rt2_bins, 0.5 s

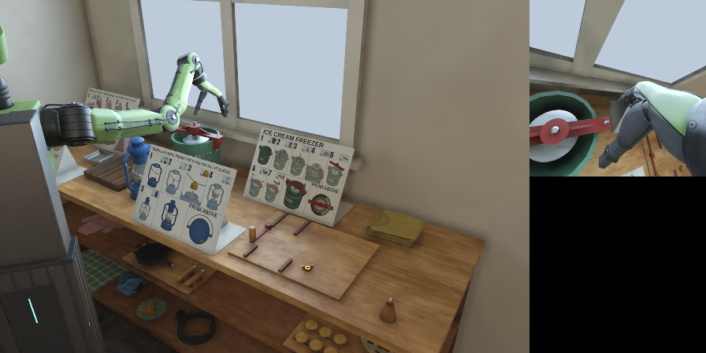R 508 -614 337, -7 16 -98, 10 -98 -17, 96, tips 15 -12 123, 21 106 124, 4 106 126, -13 107 121. Base. Camera -1213 -399 918, 86 -22 -46, -26 -97 -2

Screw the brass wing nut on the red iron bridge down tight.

0 128 128 128 128 128 128 0 128 128 128 128 128 128 128 128 128 128 128 128 160 131 174
